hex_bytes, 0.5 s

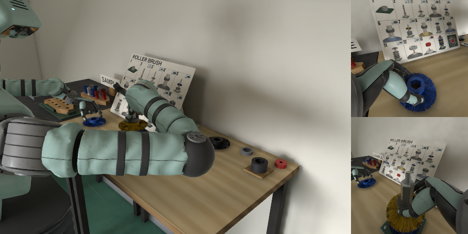R -145 395 921, -55 76 34, 54 0 84, 25, tips 13 13 104, 13 62 105, 6 37 53. L -364 512 1192, 44 76 -47, -73 0 -68, 41, tips 12 -3 104, 13 -76 105, 5 -36 62. Base. Camera 537, 0 39 92, 100 0 0

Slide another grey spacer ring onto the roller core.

7E280181C800800800E2680B7E48077FD81080A8008008008007FC84B8008008008208017EE800800800800800800800800800800
